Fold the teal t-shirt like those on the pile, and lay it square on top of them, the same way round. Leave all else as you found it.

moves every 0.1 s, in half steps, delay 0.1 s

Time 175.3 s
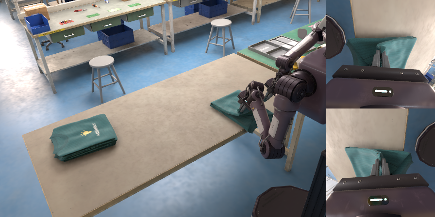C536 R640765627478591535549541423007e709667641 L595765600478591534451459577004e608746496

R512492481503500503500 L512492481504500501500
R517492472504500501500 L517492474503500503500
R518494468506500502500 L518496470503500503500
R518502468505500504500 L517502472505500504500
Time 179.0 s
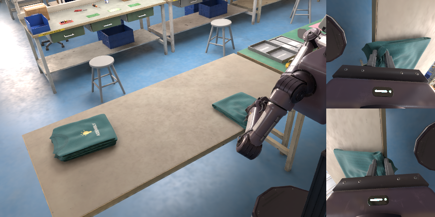C536 R648781614476590538548545424022e700677640 L603781589477589538453455576022e578732487

R504502495477500487500 L499504491477498487500
R505502491477498487500 L501502490477498487500
R510502486479500487500 L507502485478498489500
R513500479483500488500 L512500481482498490497
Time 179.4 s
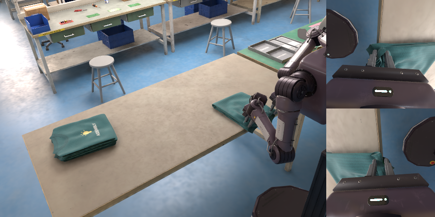C536 R649782613486596522552526419022e703674641 L603782586486597522448474582022e616745488

R515500473488500492500e498496499 L515498478488500492509
R518500470491500495500 L517498474493500496500e528496496
R520500469495500496500 L517498472494500498500e513494485
R518500470497500497500 L517500472494500498500e510492482
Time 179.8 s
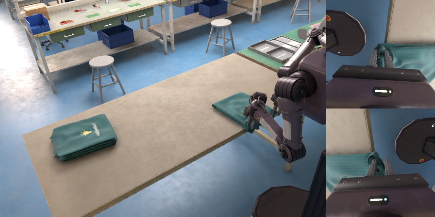C536 R652782608491599513553516417022e704673641 L607783581491599513447484583021e629746491

R518500470 L517500472e508494480
R518498470 L517498472e504492474
R517498472 L517498474502500501500
R515494473503500503500 L514494475504500501500
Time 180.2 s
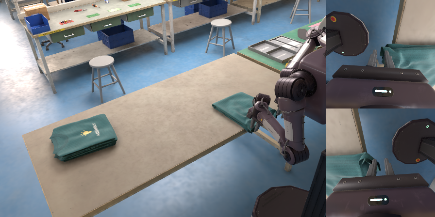C536 R656782601492599512553515417022e703674641 L610782575492599512447486584021e630744486

R513488477505500504500 L511488478506500502500
R512484483507500504500 L510486482507500504500
L507490490
R501496496 L503496497502500501500
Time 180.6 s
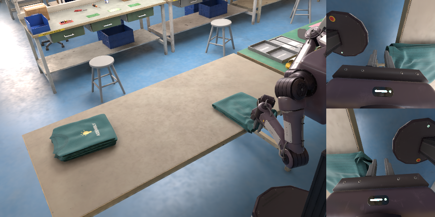C536 R659780597489598516553519417022e701675640 L613780571489598516447481583021e626742478

hold
hold
R489478509500500500491
R478458518
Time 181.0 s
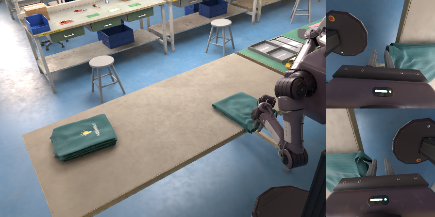C536 R659780597489598516553519417022e701675640 L613780572490598516447481583021e625742477

R467450525
R459456531497500497500
R453470542495500496500
R447486551493500496500e497484497
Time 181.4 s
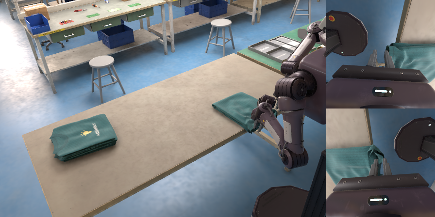C536 R651770604491598514553517417013e702668640 L613780571490598516447481583021e625742477

R447506555493500496500e488496498 Le501502503
R451522550493500496500e480514498
R463538539495500496500e482520499
R477546526495500496500
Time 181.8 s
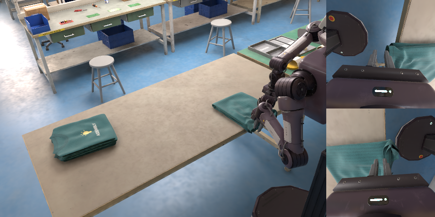C536 R639772615494599509553511416013e700667640 L613780572490598516447481583021e625741477

R490542512
R501534498498500499500
R511524485
R516512476
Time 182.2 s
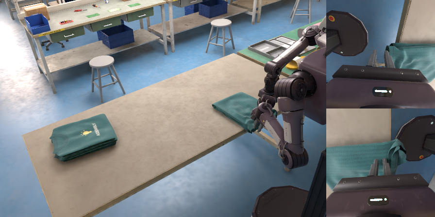C536 R638782617496600506554508416013e697673640 L613780571490598516447481583021e626742477

R520506470
R519504472
R521502473
R521504473
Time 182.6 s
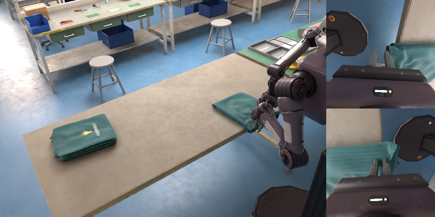C536 R641783612496600507554508416013e698674640 L613780571490598516447481583021e626742477

R521506473e498500499
R519506472e498504499
R519508472e498508499
R519510472
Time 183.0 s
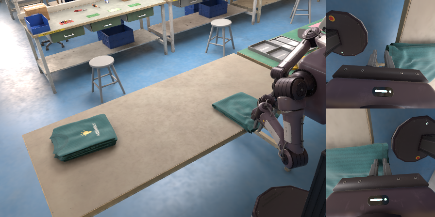C536 R646784606496600507554508416013e698675640 L613780571490598516447481583021e625742477

R518508474
R521508473502500501500
R521506473503500503500
R521502473505500504500
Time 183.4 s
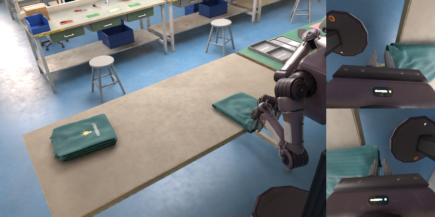C536 R650787600495600508554509416013e698678640 L613780571490598516447481583021e626742477

R520494475507500504500
R519490479507500504500
R512492487
hold
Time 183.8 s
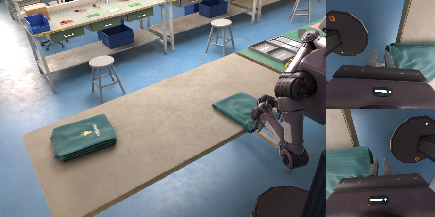C536 R654785596492599512553514417013e697679639 L613780571490598516447481583021e626742477

hold
R501500498
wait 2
B496500500
B485500500
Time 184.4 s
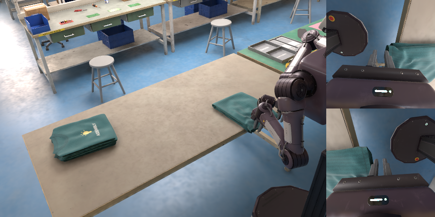C536 R654786595492599512553514416013e697679639 L613780571490598516447481583021e626742477

B469501501
B456501502
B447501502
B445501502
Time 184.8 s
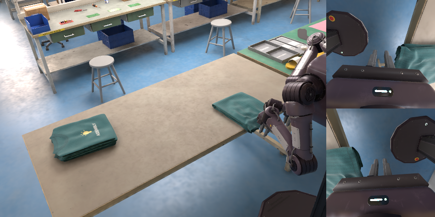C536 R662785583492599512554514417013e702679629 L620780559490598516447481583021e632742466

B448502501
B457501501
B470501501
B487500501
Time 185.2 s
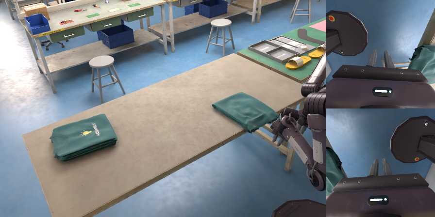C536 R673785564492599512554514417013e714679610 L631780540489598516447480582021e644742448

hold
hold
hold
hold
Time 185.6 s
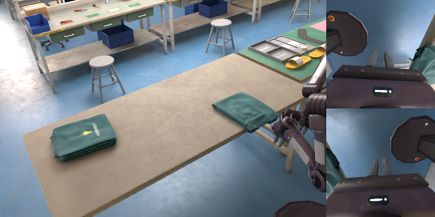C536 R672786564492599511554514417013e715679608 L631781540490598516446481582021e646742445

hold
hold
hold
hold
